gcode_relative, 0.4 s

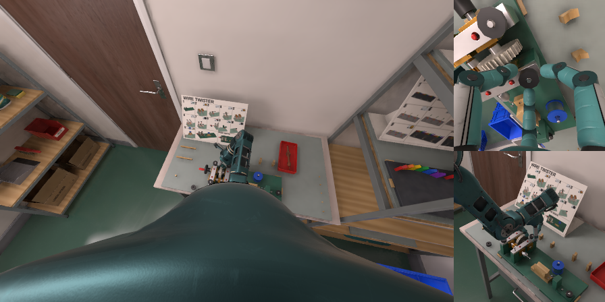R 461 17 125, 0 0 -100, 40 -91 0, 37, tips 0 -27 153, 23 13 152, -23 13 153. Base. Camera 96 4 919, 50 3 -87, 7 -100 0

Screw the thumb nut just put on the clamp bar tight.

G91 G1 X0.0 Y0.0 Z0.0 A0.0 B0.0 C0.0 S12.2
M100 (thumb) 0.0 8.7 0.0
M100 (index) -6.1 -3.1 0.3
M100 (middle) 6.3 -3.8 0.5
